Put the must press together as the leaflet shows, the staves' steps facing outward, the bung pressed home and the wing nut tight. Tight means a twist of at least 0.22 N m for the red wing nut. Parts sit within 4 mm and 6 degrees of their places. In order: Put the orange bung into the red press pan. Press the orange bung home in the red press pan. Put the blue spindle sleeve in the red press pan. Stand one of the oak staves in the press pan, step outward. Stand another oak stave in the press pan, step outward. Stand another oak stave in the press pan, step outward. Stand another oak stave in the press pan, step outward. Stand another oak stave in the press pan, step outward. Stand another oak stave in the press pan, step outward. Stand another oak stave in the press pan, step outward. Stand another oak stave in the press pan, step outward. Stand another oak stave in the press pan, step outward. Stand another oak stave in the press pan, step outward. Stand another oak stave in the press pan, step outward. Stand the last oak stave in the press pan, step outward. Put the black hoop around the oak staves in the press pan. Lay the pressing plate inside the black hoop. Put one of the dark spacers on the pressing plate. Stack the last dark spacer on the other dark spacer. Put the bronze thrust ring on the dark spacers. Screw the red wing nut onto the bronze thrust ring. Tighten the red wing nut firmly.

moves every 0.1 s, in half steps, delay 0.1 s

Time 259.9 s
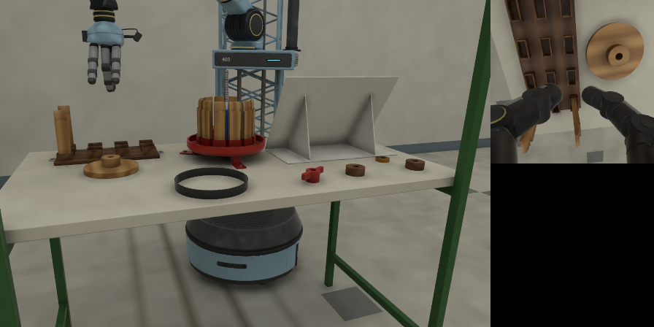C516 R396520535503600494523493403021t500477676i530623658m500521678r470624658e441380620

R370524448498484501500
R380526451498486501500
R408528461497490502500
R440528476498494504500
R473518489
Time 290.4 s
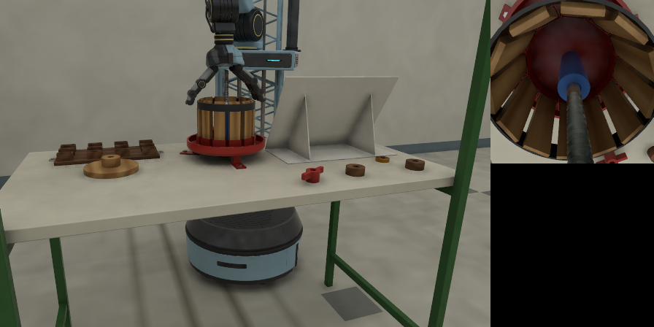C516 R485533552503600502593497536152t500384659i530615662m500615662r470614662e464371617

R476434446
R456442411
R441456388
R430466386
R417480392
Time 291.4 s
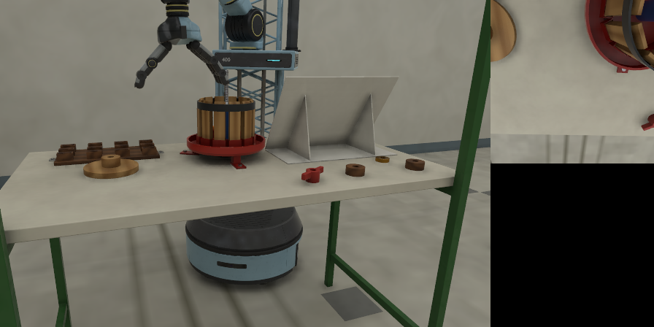C516 R455519513503600503593496536152t500384659i530615662m500615662r470614662e448387608

R384572465
R385578474
R389584486496500501500
R393588495
R397590502
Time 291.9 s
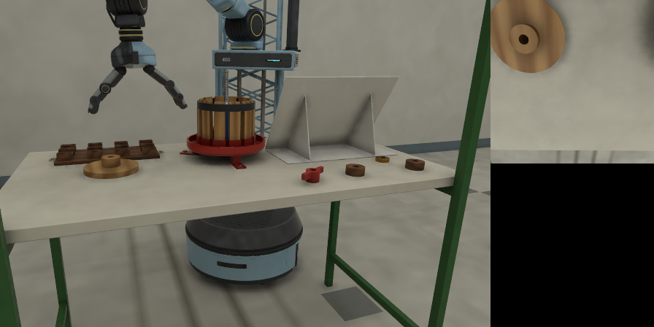C516 R426536504504600503593496536152t500384659i530615662m500615662r470614662e435407600

R406588504
R430576504
R457560505
R482532502
R495514503
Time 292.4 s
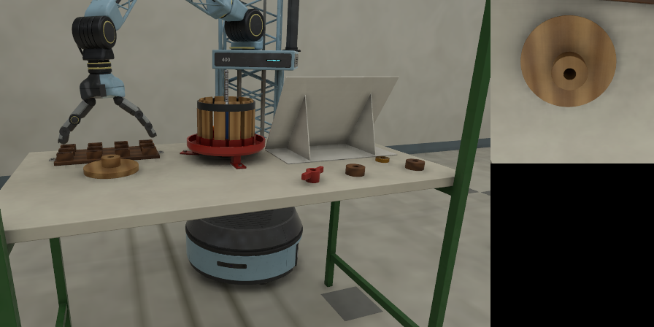C516 R406556504504600502593496536152t500384659i530615662m500615662r470614662e425424598

hold
hold
hold
Rt500501501m500498501r500501499
Rt500506506i500503499m500493506r500504498
Rt500515512i500502500m500484511r500505498
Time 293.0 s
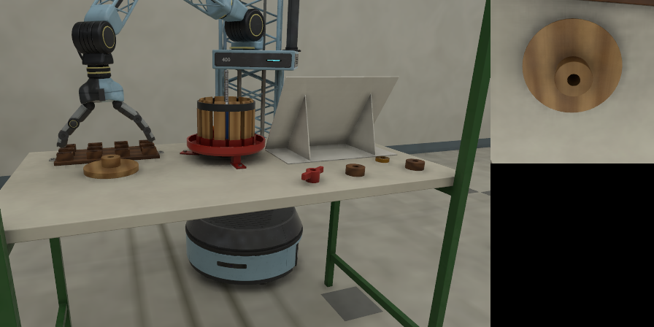C516 R405557505503600501593497536152t500384659i530615662m500614662r470615662e424425598

Rt500521515i500504499m500479514r500507497
Rt500519512i500507496m500481511r500502500
Rt500513508r500502499
Rr500503498
hold
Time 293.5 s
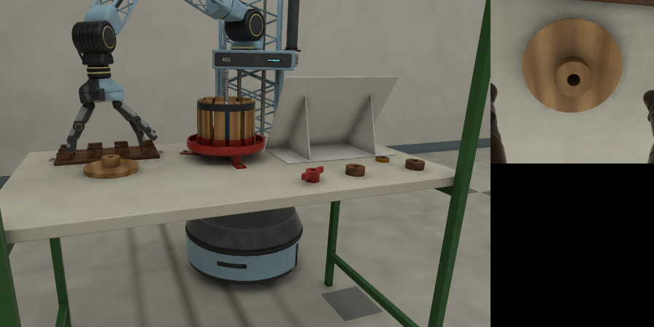C516 R405557505503600501593497536152t500405675i530625657m500592677r470622659e424425598

hold
R502502499t500504500m500495500
R503504501t500507500m500492501
R503506501t500510499m500490500
R502506503t500511500m500490500
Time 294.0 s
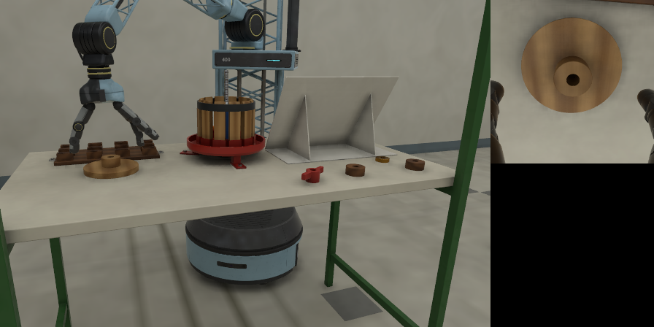C516 R406558504503600501593497536149t500412676i530625657m500584678r470625657e424425598

R502506503t500510500m500489500
R502506503t500508500m500489500
R501506502t500507500m500489500
R501506502t500506500m500489500
R501506502t500506500m500489500
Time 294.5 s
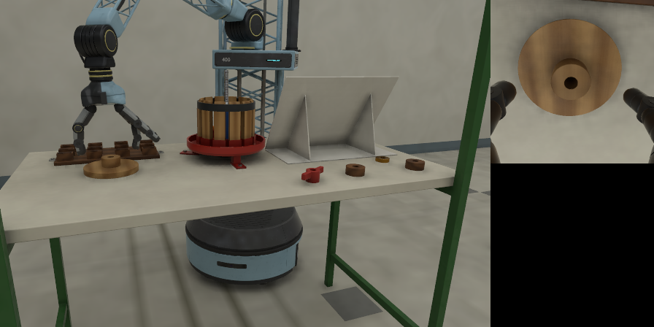C516 R406560505503600501593497536119t500425677i530625657m500568678r470625657e424425598

R501506502t500507499m500489500
R501508502t500508499m500489500
R501512502t500509499m500488500
R501516502t500509500m500489500
R501520502t500509500m500495500
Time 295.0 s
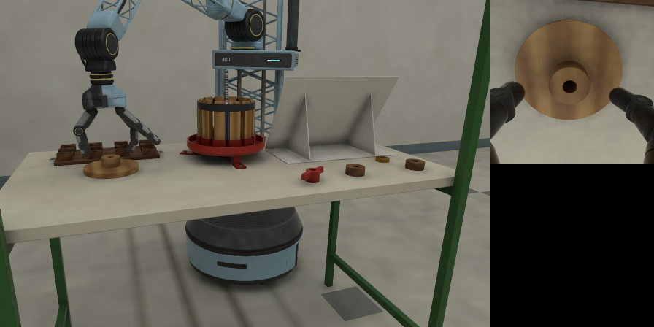C516 R406562505503600501593497536092t500436676i530625657m500551678r470625657e424426598

R500522500t500509500m500496500
R500522500t500510500m500497500
R500520500t500509500m500495500
R500518500t500510500m500494500
R500512500t500510500m500492500
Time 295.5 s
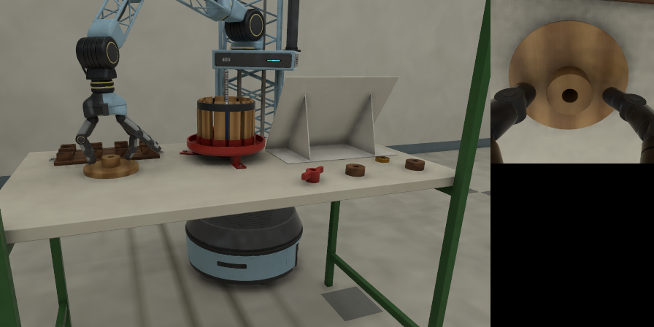C516 R406567505503600501593497536072t500448676i530625657m500544678r470625657e424430596

Rt500512500m500490500
Rt500512500m500495500
Rt500510500m500494500
Rt500502499m500495499r500499501
Rt500506498i500497502m500487497r500497503
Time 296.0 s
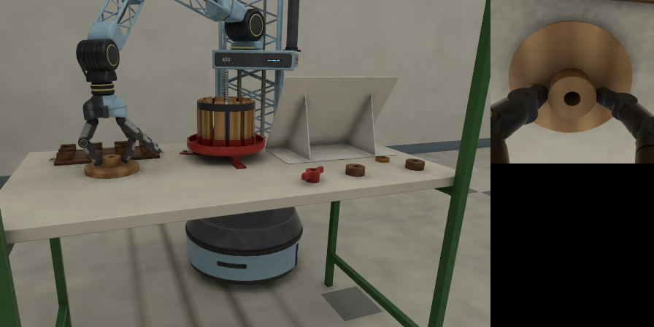C516 R406568505503600501593497536049t500462676i530625657m500535678r470625657e424431596

Rt500511497i500493506m500479494r500493506
Rt500514496i500492506m500477493r500491508
R500496500t500514497i500492506r500492507
R501488502t500515497i500492506r500492506
R504460502i500492505r500492505
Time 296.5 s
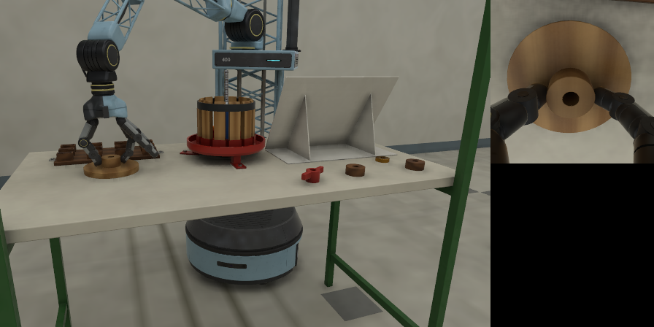C516 R406568505503600501593497536046t500462675i530615664m500532678r470616665e424431596

R510430508i500492505m500478494r500494504
R535402522i500492505r500493504
R560396542i500492505r500492505
R579394553i500492505m500478493
R585396558i500492504r500494503
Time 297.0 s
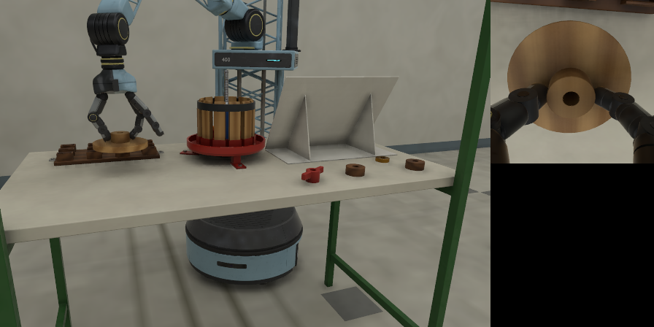C516 R415549511503600500593497536046t500463676i530603672m500532678r470604672e427414602

R588398559
R590398557
R588400559i500497501r500497501
R588400559
R588400559r500496501
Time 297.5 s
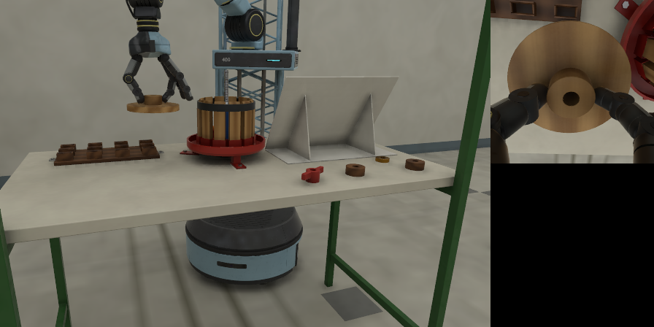C516 R436524526502600500593498536046t500463676i530596676m500532678r470598675e439386615

R588398559
R587400557
R580406554
R566424544
R547446531
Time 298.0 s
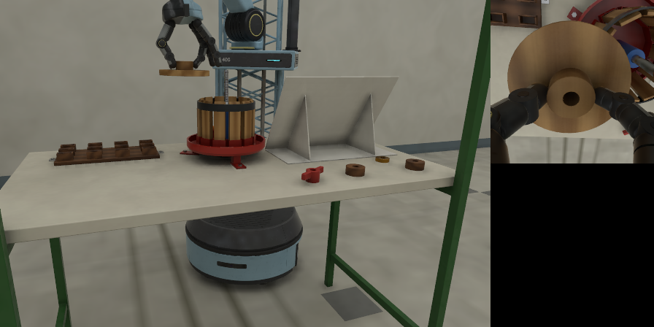C516 R457501540502600500593498536046t500463676i530595676m500532678r470595676e453365632

R525470515
hold
hold
R500500500
hold
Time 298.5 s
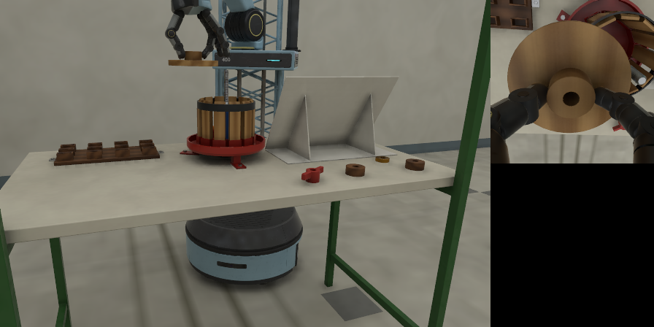C516 R461495543503600501593497536046t500463676i530595676m500532678r470595676e458360638

R516498506
R539498515
R562500523501500502500
R575500529
R578500529
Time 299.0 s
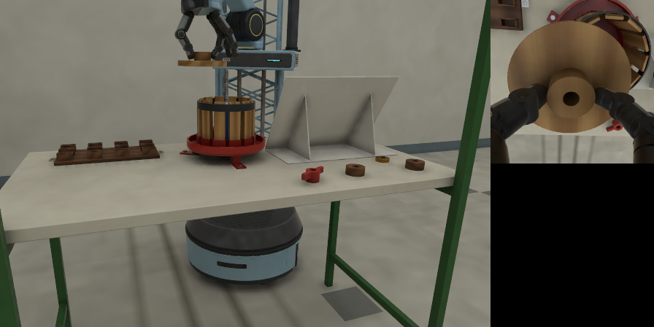C516 R470496547503600501593497536046t500463676i530595676m500532678r470595676e461358639

R576500530
R563500525
R545506516
R523512509
R508516504
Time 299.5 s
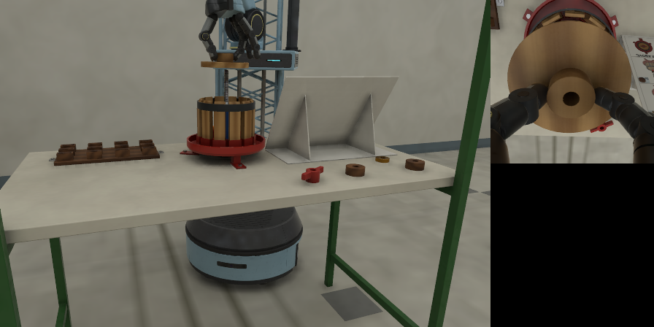C516 R485497553502600501593498536046t500463676i530595676m500532678r470595676e469355641

R501526502
R500540500
R500562500
R501586502
R500600500
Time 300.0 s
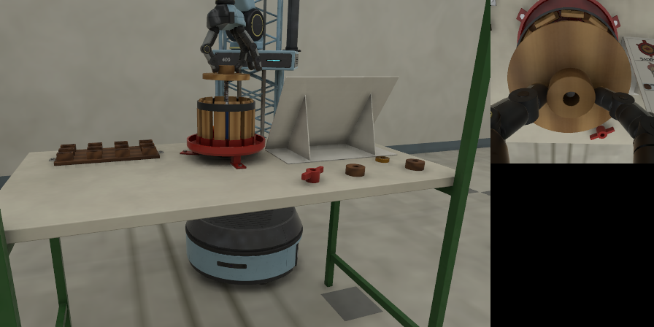C516 R486508553503600502593497536046t500463676i530595676m500532678r470595676e467358635

R500600500
R501582502
R501558502499500498500
R501534502
hold
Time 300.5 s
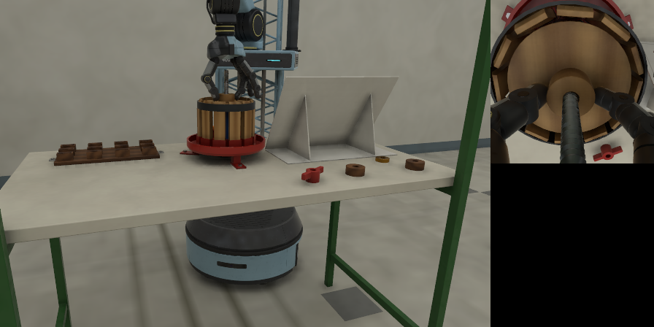C516 R486529553503600502593496536046t500463676i530595676m500532678r470595676e464368621

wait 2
Rt500511498m500483496
Rt500504500m500494499
R498498501t500499500m500501500
hold
R500498500t500499500m500501500
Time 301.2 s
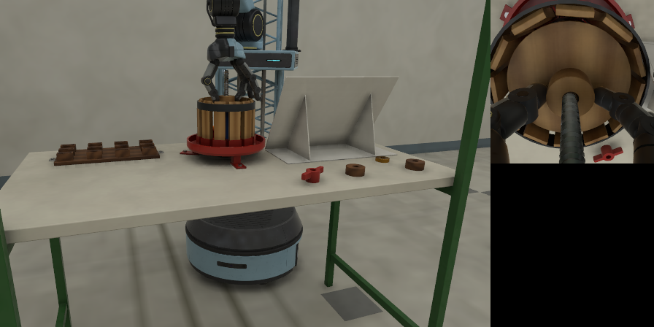C516 R486529553503600501593497536048t500461676i530595676m500532678r470595676e463369620

R500496500
R500494500t500497500i500502499m500503500r500502499
R500488500t500493500i500511494m500509500r500511495
R500464500t500492500i500520489m500511500r500516491
R505434497t500499500i500520488m500502500r500521488
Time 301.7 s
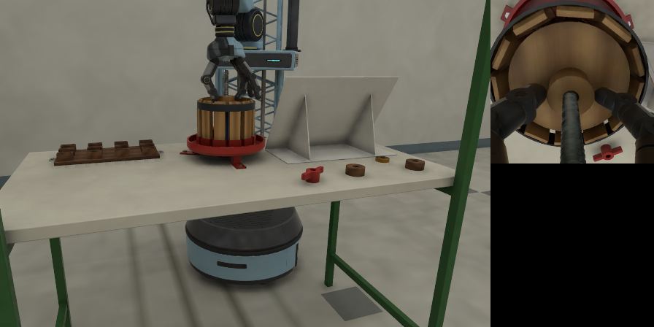C516 R486528553503600502593496536055t500458676i530597675m500536678r470597675e463368621

R530410487500498500500t500499500i500518488m500501500r500519488
R559406472501496502500t500496500i500512491m500503500r500513490
R593422456501494502500t500496500r500507494
R615440448500494500500t500498500i500504497r500505496
R625458446500492500500r500505496
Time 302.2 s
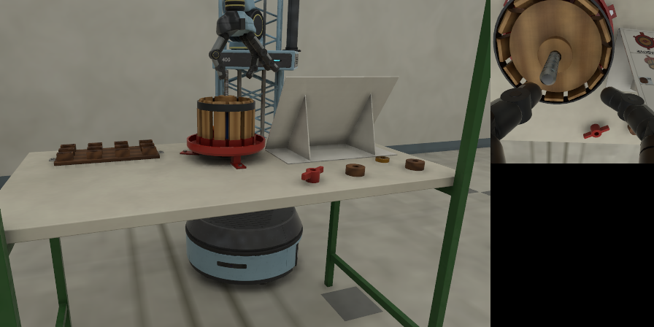C516 R496508548503600501592497538067t500453676i530623659m500543678r470620661e470361629

R629470448500492500500
R633484450500492500500i500501499
R635494454500492500500i500502498
R636504458500492500500
R635514464499492498500r500502498
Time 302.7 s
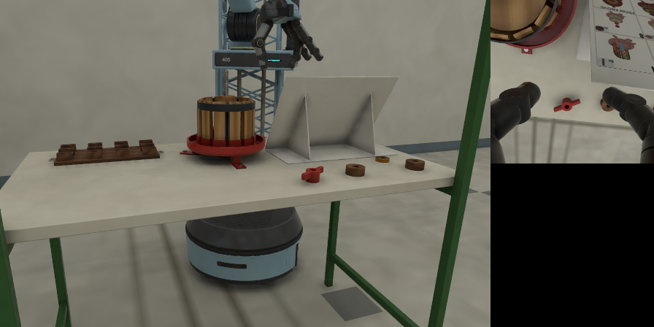C516 R529502536502600502590497544069t500452676i530623659m500545678r470623658e482366618

R634526467499492498500i500503497
R632536470499492498500
R632546473499492498500
R630554477499492498500
R625562481497492499500
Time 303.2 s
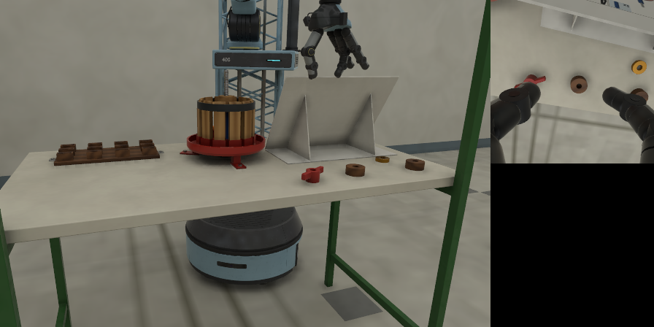C516 R563508528502600503586497550069t500452676i530623659m500545678r470623659e499378602

R621568483497492499500
R619574487497492499500
R617578488499492498500
R614586490499494498500
R611590492496494498500
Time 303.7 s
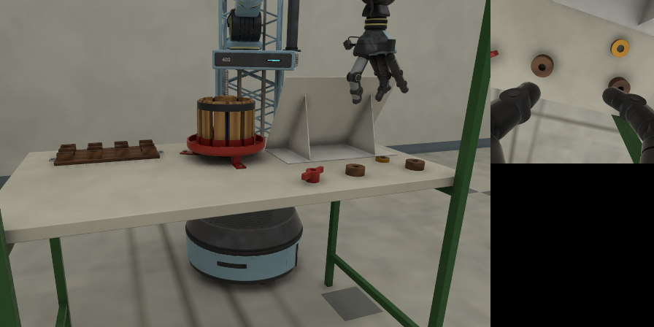C516 R594526524502600503583497556069t500452676i530622659m500545678r470623659e520397589

R606594496496494498500
R604594497496494498500
R598596499499494498500
R592594500499494498500
R568580500
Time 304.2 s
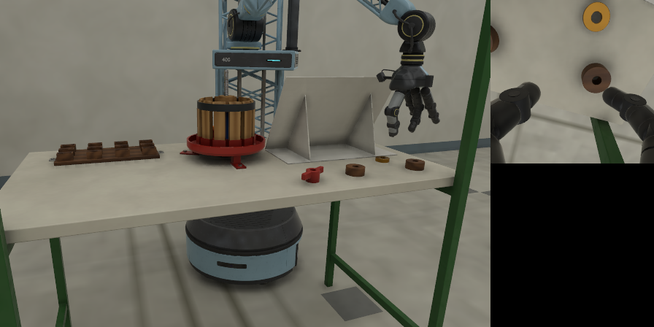C516 R621549523502600503580497560069t500452676i530622659m500545678r470623659e541421582

R542562501496498498500
R516532499
hold
R499498498
hold
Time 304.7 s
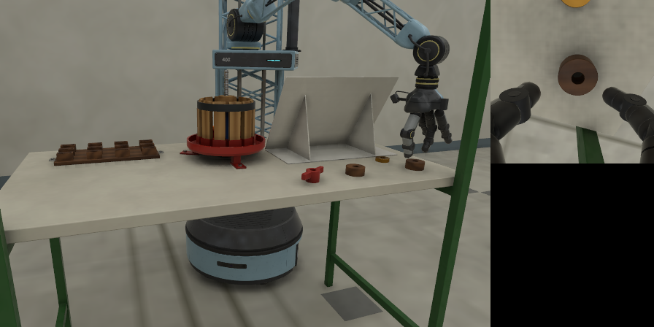C516 R631562523502600502579497561069t500452676i530622659m500545678r470623659e550433582

hold
R504514509
R510528518
R510540518
R506540508t500502500i500502498m500498500r500502498
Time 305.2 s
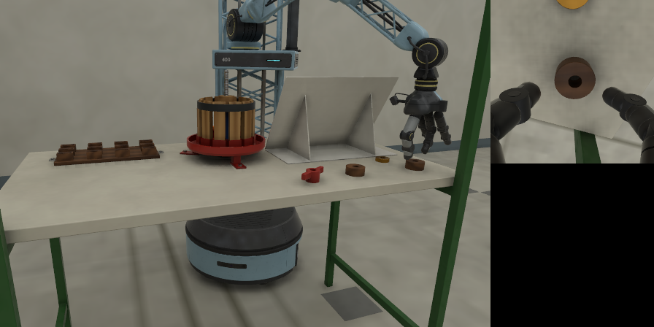C516 R632564525502600502579497562069t500452676i530622659m500545678r470623659e551434582

R499538503t500505500m500495500
R500534500t500507500m500493500e500528493
R499520498t500509500m500491500
R497510499t500505500m500495500
Rt500505500m500494500
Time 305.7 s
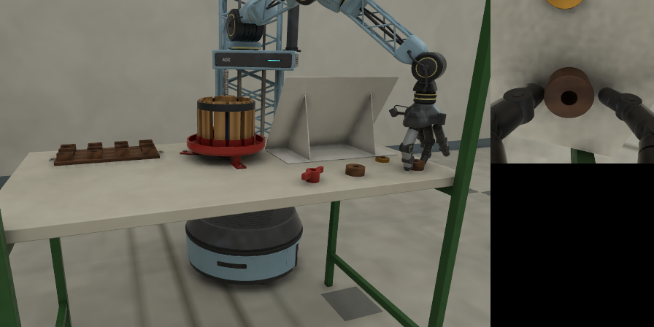C516 R633573525502600502579497561057t500458676i530621660m500539678r470622660e552440581

Rt500502499m500497499
Rt500507499i500501499m500491498r500501499
Rt500512497i500498502m500483495r500497502
Rt500516497i500494505m500478494r500494505
R501500502i500492506r500492506
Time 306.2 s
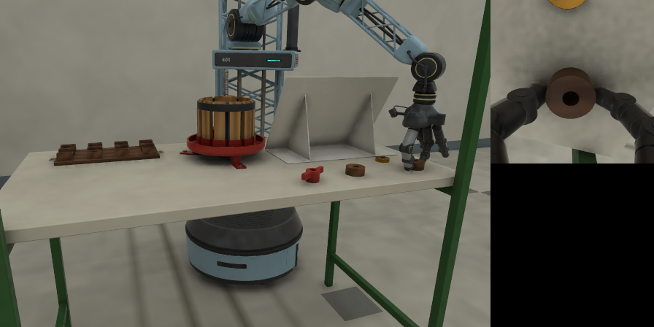C516 R632573525502600501579498561048t500461675i530620662m500533677r470618663e552440581

R501498502t500516496i500491506m500479494r500494504
R501490502i500493505r500496503
R500462500i500492505r500499501
R497430499t500515497i500492505
R491396501
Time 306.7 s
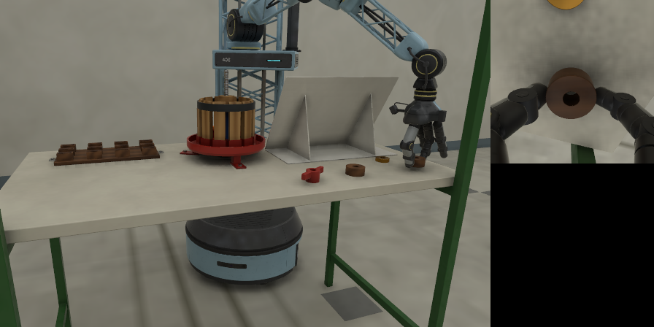C516 R633569526502600502579497561047t500462675i530608670m500533678r470608670e552438581

R482376502i500495503
R461370507501502502500
R437376511501504502500i500497502r500499500
R419388516503506501500
R406396518503506501500
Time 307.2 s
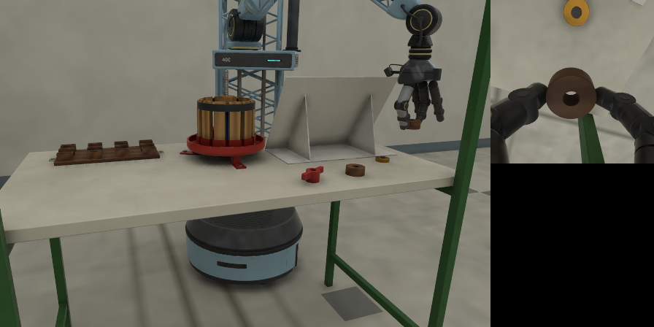C516 R624539527502600501580497560047t500462676i530601674m500533678r470607671e542415585

R397404519503506501500i500500499r500495503
R393408520501506502500i500501499r500493504
R388412520501506502500
R388416523503508501500i500497501
R383422524503508501500r500497501
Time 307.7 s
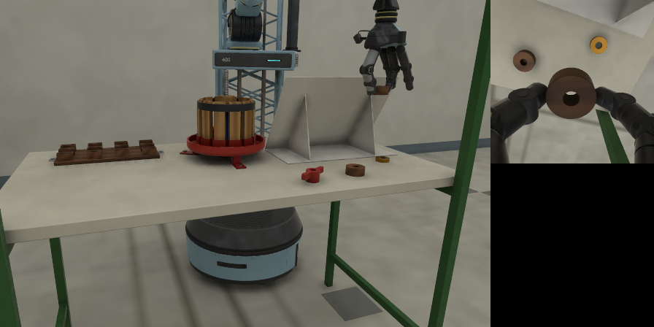C516 R598516532503600501583497556047t500462676i530601674m500533678r470601674e522390595

R379428522503508501500
R376434524501508502500i500497501r500497501
R373440523501508502500r500496501
R370448526504508502500
R367458525504508502500
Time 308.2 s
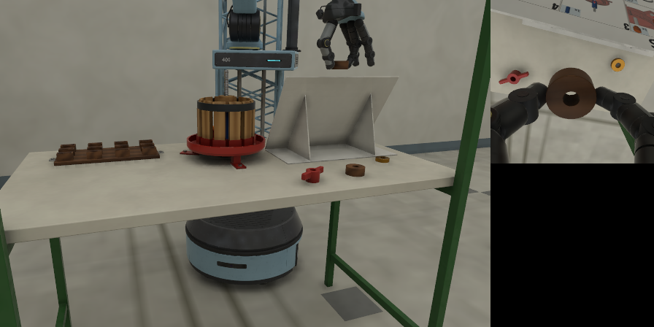C516 R568499538503600500586497550047t500462676i530595676m500533678r470596676e502371610

R365468526503508501500
R364474527501510502500
R361484527501510502500
R361496527501510502500
R361506527503508501500
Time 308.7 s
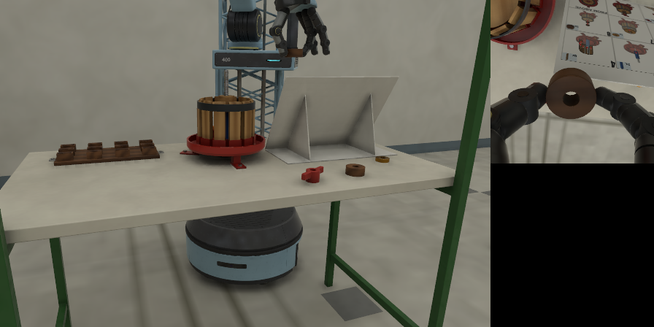C516 R534493545503600501590497544047t500462676i530595676m500533678r470595676e487359627

R364514527503508501500
R367522525501508502500
R377528526501508502500
R401526521500506500500
R430520514500506500500
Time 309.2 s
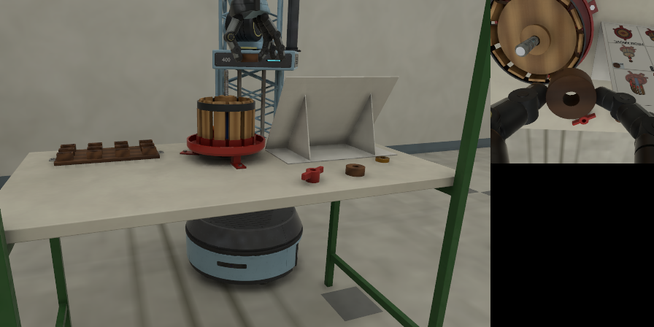C516 R501498551503600501593497537047t500462676i530595676m500533678r470595676e476356636

R463512506
hold
hold
hold
hold
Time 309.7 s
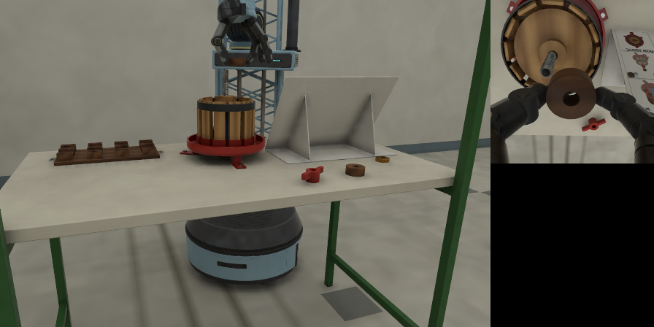C516 R494500552503600501593497536047t500462676i530595676m500533678r470595676e472356637

R475502502499500503500
R452504504
R450508505499500503500
R468512503
R488518501
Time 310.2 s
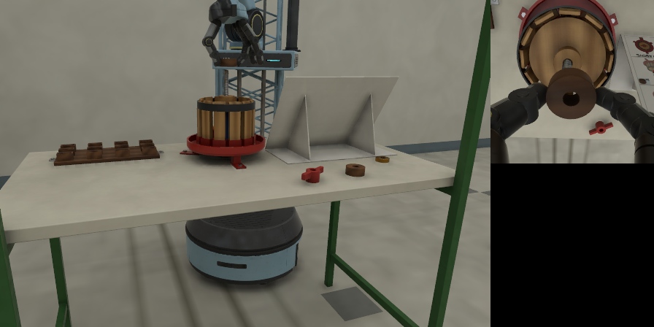C516 R487501553502600501593498536047t500462676i530595676m500533678r470595676e471356638

R497524499
R500538500
R500552500
R500572500
R500582500
